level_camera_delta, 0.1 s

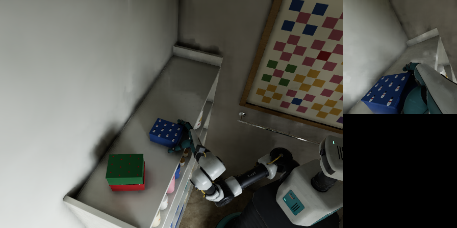R 20 816 588, -87 34 35, 31 -17 94, 96, tips 9 -22 118, 21 118 117, 4 112 121, -13 111 118, -29 104 102. Camera 2274, 1 75 66, 100 -1 0

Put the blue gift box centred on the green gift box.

Rt494517504i500500500m500488502r500488503l500491504
